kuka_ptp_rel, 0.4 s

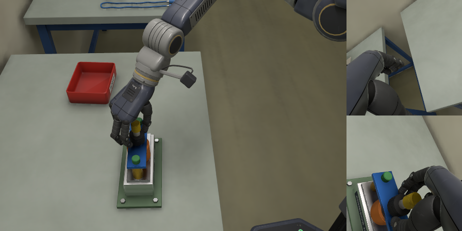R joints 53 99 -111 95 93 -32 7, 536 -189 148, 0 -1 -100, 81 58 0, 39, tips 15 20 124, 24 74 125, 6 74 125, -10 40 63, -22 39 57. L joints 69 61 -48 123 59 -107 25, 413 302 276, 0 0 -100, -100 0 0, 96, tips 15 12 123, 21 -106 124, 4 -106 125, -13 -107 122, -28 -104 102. Torso joints 612. Base. Camera 540 358 760, -12 -69 -71, -98 18 -1

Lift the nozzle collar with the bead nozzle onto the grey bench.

R: PTP_REL {A1 -2.75, A2 -4.23, A3 4.51, A4 6.63, A5 -32.96, A6 -18.40, A7 50.76}
R: SET_ring({ring_x 0.1, ring_y -0.1, ring_z 2.3})
R: SET_little({little_x 0.5, little_y -0.1, little_z 2.6})
L: PTP_REL {A1 0.05, A2 -0.06, A3 -0.01, A4 -0.05, A5 -0.02, A6 0.04, A7 -0.11}
